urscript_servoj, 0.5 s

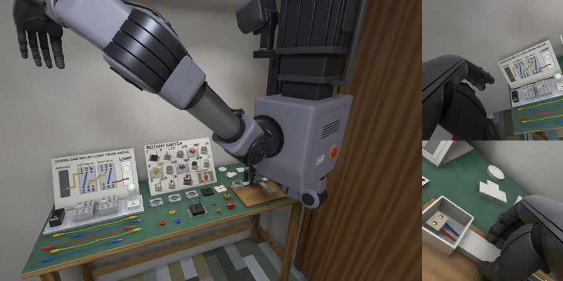R joints -13 -3 112 -15 -63 21, 408 -288 35, 2 1 -100, 94 -33 1, 24, tips 14 27 124, 22 66 125, 5 66 125, -12 42 56, -28 39 51. L joints 12 129 59 -45 86 156, 371 564 739, 0 0 -100, -100 0 0, 96, tips 15 12 123, 26 -105 124, 5 -106 125, -16 -106 122, -40 -102 103. Torso joints 697. Base. Camera -294 642 746, 70 -62 -35, -66 -75 1
servoj([-0.2214, -0.0533, 1.9487, -0.2538, -1.0952, 0.3592]) # right
rq_move(191) # right
set_thumb([0.014, 0.027, 0.124]) # right
set_index([0.022, 0.066, 0.125]) # right
set_middle([0.005, 0.066, 0.125]) # right
set_ring([-0.012, 0.042, 0.056]) # right
set_little([-0.028, 0.039, 0.051]) # right
servoj([0.2055, 2.2430, 1.0324, -0.7898, 1.4938, 2.7272]) # left
rq_move(0) # left
set_thumb([0.015, 0.012, 0.123]) # left
set_index([0.026, -0.105, 0.124]) # left
set_middle([0.005, -0.106, 0.125]) # left
set_ring([-0.016, -0.106, 0.122]) # left
set_little([-0.040, -0.102, 0.103]) # left
set_torso([0.697])
set_base([0.000, 0.000, 0.0000])

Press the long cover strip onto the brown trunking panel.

servoj([-0.2225, -0.0525, 1.9516, -0.2526, -1.0982, 0.3588]) # right
rq_move(166) # right
set_thumb([0.015, 0.021, 0.124]) # right
set_index([0.022, 0.072, 0.126]) # right
set_middle([0.005, 0.072, 0.125]) # right
set_ring([-0.012, 0.043, 0.056]) # right
set_little([-0.028, 0.040, 0.050]) # right
set_base([0.000, 0.000, -0.0004])
